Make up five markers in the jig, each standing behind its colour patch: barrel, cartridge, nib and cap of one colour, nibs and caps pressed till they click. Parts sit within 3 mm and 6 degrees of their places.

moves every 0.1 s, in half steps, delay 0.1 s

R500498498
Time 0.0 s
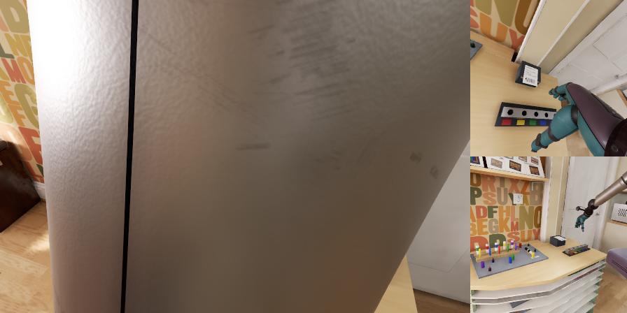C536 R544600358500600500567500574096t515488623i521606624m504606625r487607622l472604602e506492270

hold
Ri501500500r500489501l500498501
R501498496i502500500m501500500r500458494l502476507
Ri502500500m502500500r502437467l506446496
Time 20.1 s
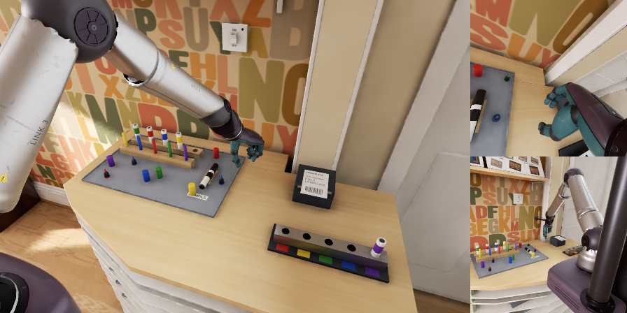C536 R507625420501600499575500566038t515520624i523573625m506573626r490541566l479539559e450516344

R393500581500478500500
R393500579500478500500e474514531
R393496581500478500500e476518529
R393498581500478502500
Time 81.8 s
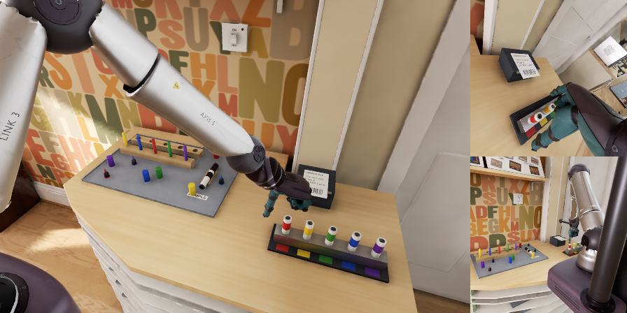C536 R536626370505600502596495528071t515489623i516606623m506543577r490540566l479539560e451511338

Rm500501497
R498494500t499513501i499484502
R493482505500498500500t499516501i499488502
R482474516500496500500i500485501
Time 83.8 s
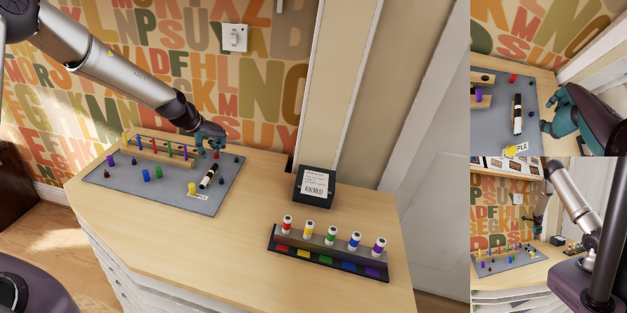C536 R481624427501600501578499562016t515525624i515568626m506543574r490540566l479539560e422513354

R410502589500482502500
R414504586500482502500
R424508575500484502500
R438512561500486500500
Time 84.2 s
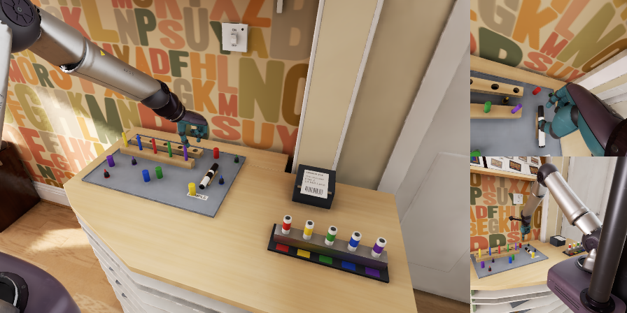C536 R466625443500600500571499570016t515525624i515568626m506543574r490540566l479539560e417517359

R456518543
R475520525500494500500
R489518511
R496512503
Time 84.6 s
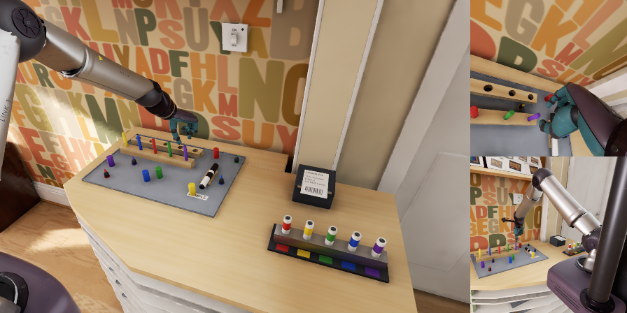C536 R458628451500600500567500574016t515525624i515568626m506543574r490540566l479539560e415522363

R500506498
hold
hold
hold
hold
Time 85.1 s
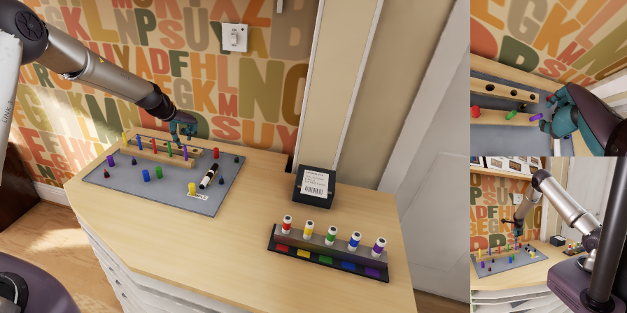C536 R458629451500600500567500574016t515525624i515568626m506543574r490540566l479539560e414524364

hold
hold
R502498496
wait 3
R502508498
R502518498
R502528498
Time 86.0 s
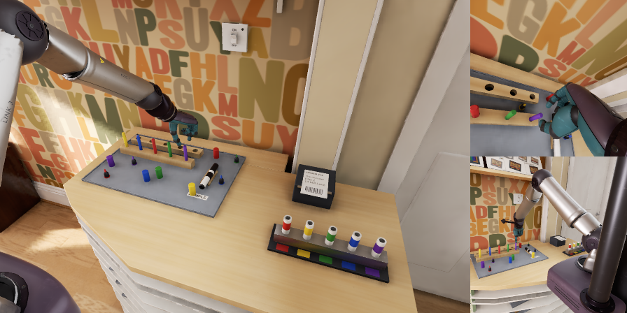C536 R458630451500600500567500574016t515525624i515568626m506543574r490540566l479539560e415524364

R500530498
R500524498
R500514498
R501506496
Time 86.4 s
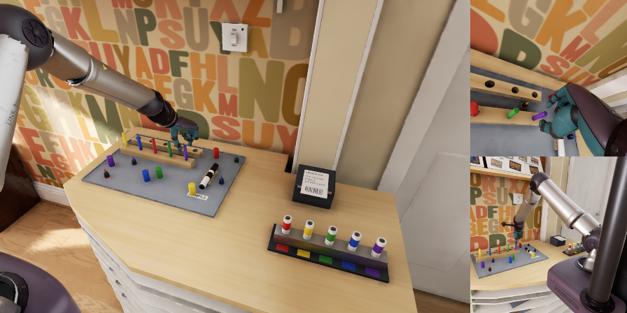C536 R458635452500600500567500574016t515525624i515568626m506543574r490540566l479539560e414527366

R501502496
hold
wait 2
Rt500505500i500494500
hold
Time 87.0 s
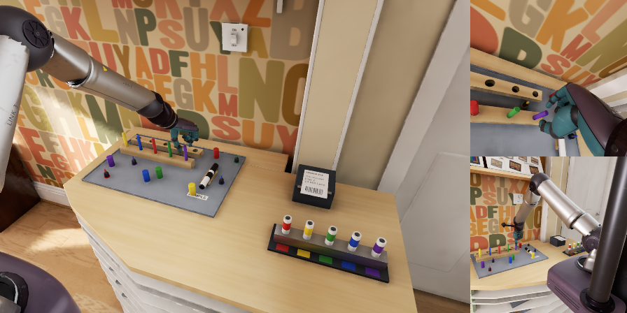C536 R458636451500600500567500574015t515526624i515567626m506543574r490540566l479539560e414527366

Rt500505500i500494500
Rt500504500i500493500
Rt500504500i501494500
Rt500504500i501493500
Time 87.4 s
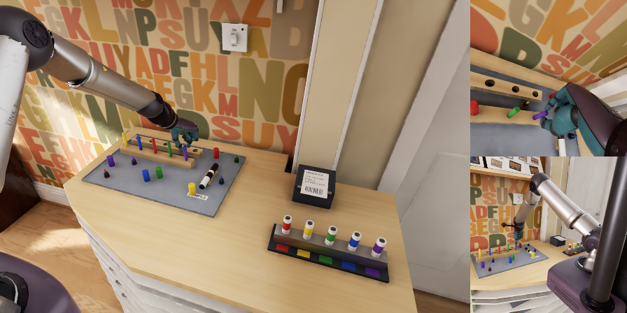C536 R458636451500600500567500574004t515532624i516559626m506543574r490540566l479539560e414527366

Rt500504500i501493500
Rt500501499i500496499
Rt500505498i501494497m500500499r500500499
Rt501510497i502491496m500500497r500500497l501501498
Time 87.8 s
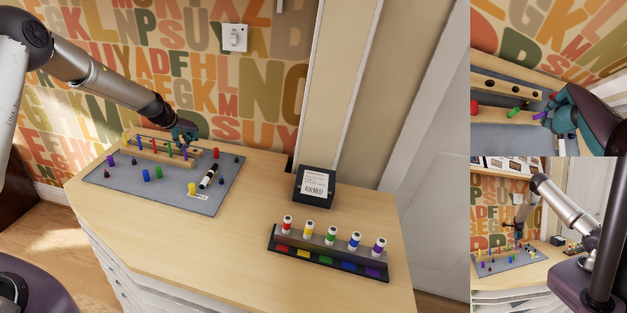C536 R458636451500600500567500574002t515532625i516555626m506543574r490540566l479539560e414527366

Rt501513496i502489496
Rm500500497r500500497l501501497
R502492498m500500497r500500497
R502484498m500500497l500500498
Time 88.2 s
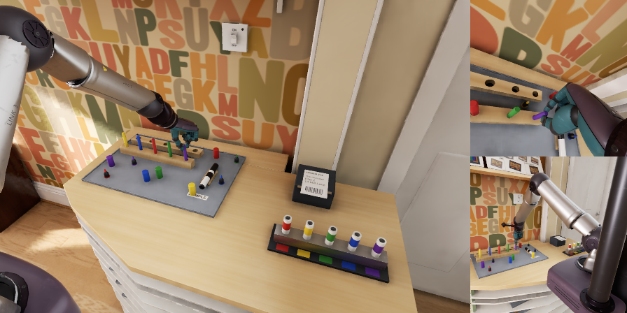C536 R458636451500600500567500574000t515534624i517555626m506544571r490540563l479540557e414527366

R500466498m500500497r500500497l500500498
R500448498
R511432489500502500500m500500497r500501497l500501498
R529422478500504500500
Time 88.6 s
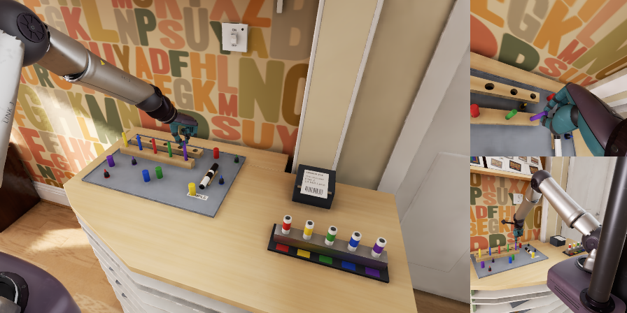C536 R458628451500600500567499574000t515534624i517555626m506544567r490540559l478540554e415523363

R556430459500508502500t501510497m500500497r500501498l500501498
R582450440500512502500
R600472424500514500500
R609482419500516500500m500501498r500501499l500501498
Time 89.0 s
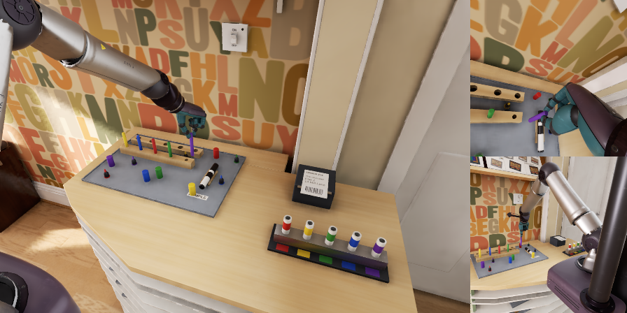C536 R468619444500600500571500571000t515534624i517555626m506544564r490541557l478541552e419516358

R611486417500516500500
R611486417500518500500
R612486416500518500500r500501499
R611488417500516500500e559486465
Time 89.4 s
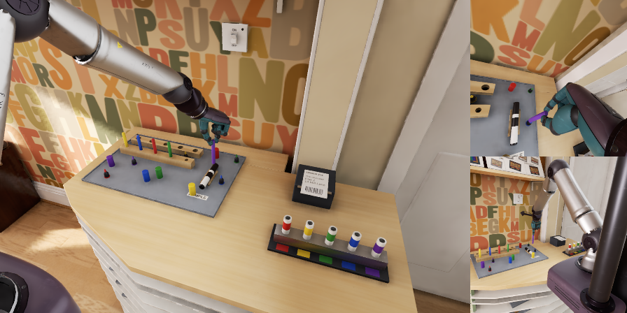C536 R491616427500600500579500562001t515534624i517555626m506545562r490542556l478542551e429511350

R611488417500516500500e561490463
R611488417500516500500e559494463
R609488417500518500500e557496465
R609486417500518500500
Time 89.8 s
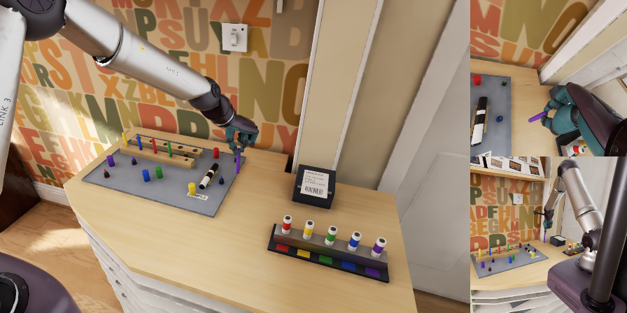C536 R510614412500600500585500553001t515534624i517555626m506545562r490543556l478542550e440509343

R609486417500516500500
R611486417500516498500
R611486417500516498500
R609488417500516500500
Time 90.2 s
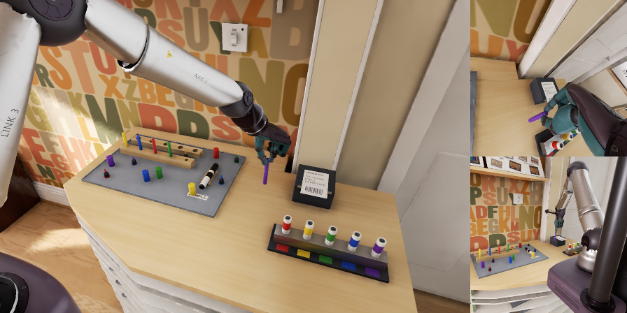C536 R530612397500600500590500544001t515534624i517555626m506545562r490543556l478542550e450510337

R609488417500516500500
R609488417500518500500
R609486419500518498500
R609486419500516498500
